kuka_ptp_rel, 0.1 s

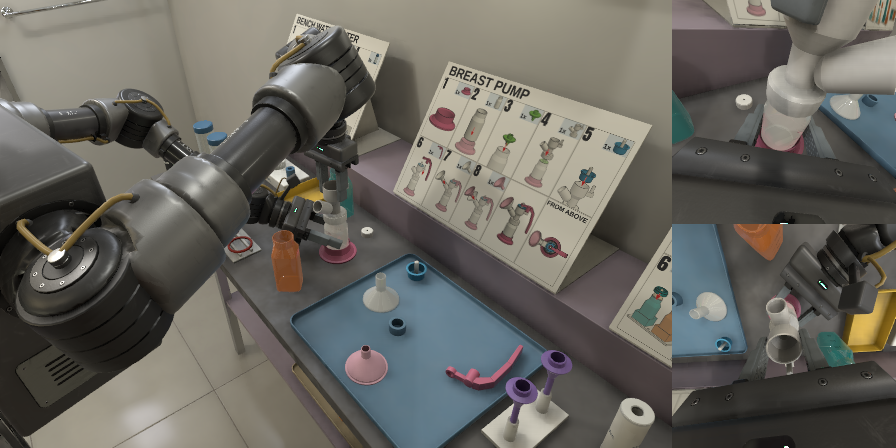R joints 104 -4 -114 62 -75 24 160, 602 -31 165, 0 0 -100, 5 100 0, 42. L joints 74 22 -120 91 17 -17 -101, 605 -35 50, 52 -77 -37, -83 -56 0, 51. Torso joints 772. Base. Camera -8 -644 710, 57 57 -59, 68 -73 -6

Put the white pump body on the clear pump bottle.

R: PTP_REL {A1 0.00, A2 0.00, A3 0.03, A4 0.04, A5 0.00, A6 -0.05, A7 0.06}
R: GRIP(58.1)
L: GRIP(44.5)
